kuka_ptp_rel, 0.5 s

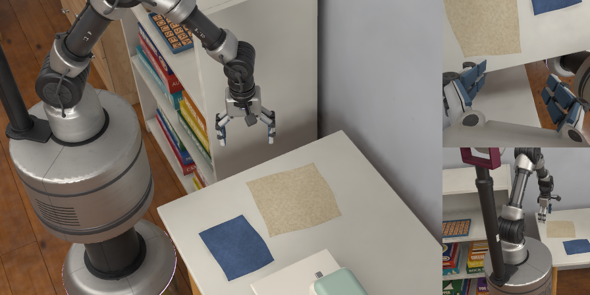R joints 76 31 112 0 37 -95, 140 -426 901, 0 0 -100, -32 95 0, 110. Torso joints 28. Camera -1084 -933 2281, 62 30 -73, 34 -94 -9

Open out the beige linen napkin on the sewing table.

PTP_REL {A1 3.59, A2 11.87, A3 -0.30, A4 1.02, A5 -11.67, A6 -22.65}
GRIP(42.3)
